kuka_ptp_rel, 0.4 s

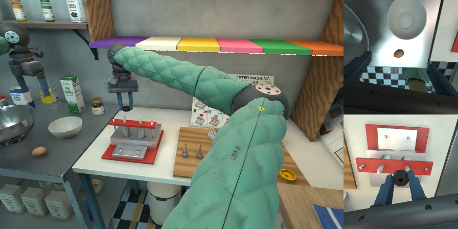R joints 95 17 -85 91 95 -96 -133, 777 105 210, -1 0 -100, -46 89 0, 29. L joints 95 71 -77 111 -82 106 -139, 674 459 270, 0 0 -100, 0 -100 0, 110. Torso joints 626. Base. Camera 202 -290 551, 83 28 -49, 32 -95 1

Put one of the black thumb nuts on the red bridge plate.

R: PTP_REL {A1 -0.46, A2 -5.41, A3 -1.54, A4 -3.51, A5 -0.85, A6 1.77, A7 -12.70}
R: GRIP(18.5)
L: PTP_REL {A1 0.28, A2 -0.21, A3 0.11, A4 -0.06, A5 0.17, A6 0.35, A7 0.20}
SET_torso({t1 -3.3})
